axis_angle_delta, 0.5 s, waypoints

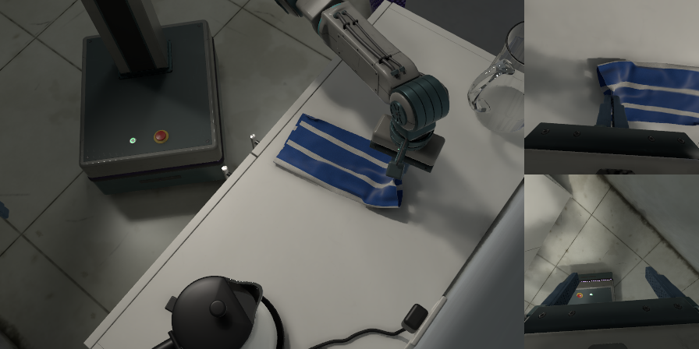R 599 -239 749, 0 0 -100, 0 -100 0, 110. L 671 617 856, 7 -5 -100, -57 -82 0, 2. Camera 1101 413 1839, -42 -4 -91, 10 99 -9

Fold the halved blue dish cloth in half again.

right position: 0.0 0.0 0.0; rotation: 0.76 -0.65 0.01 0.1
left position: -2.9 -4.3 5.6; rotation: 0.70 -0.71 0.08 3.5; gripper: 0.0
